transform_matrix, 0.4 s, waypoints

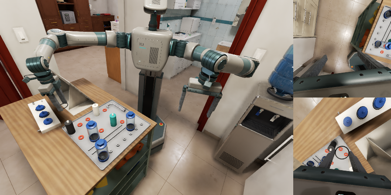R 640 -392 177, -5 13 -99, -93 -36 0, 58. L 587 345 298, 0 0 -100, 0 -100 0, 128. Base. Camera 1125 201 727, -79 -15 -60, -24 97 8
right matrix: 0.360 -0.932 -0.054 0.640 -0.922 -0.364 0.135 -0.392 -0.145 0.001 -0.989 0.177; gripper: 0.058
left matrix: 1.000 0.000 -0.002 0.587 0.000 -1.000 -0.001 0.345 -0.002 0.001 -1.000 0.298; gripper: 0.128
base: 0.000 0.000 0.000

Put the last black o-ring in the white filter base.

right matrix: 0.359 -0.931 -0.069 0.669 -0.915 -0.365 0.171 -0.496 -0.185 0.001 -0.983 0.102; gripper: 0.052
left matrix: 1.000 0.001 -0.001 0.587 0.001 -1.000 0.000 0.345 -0.001 0.000 -1.000 0.298
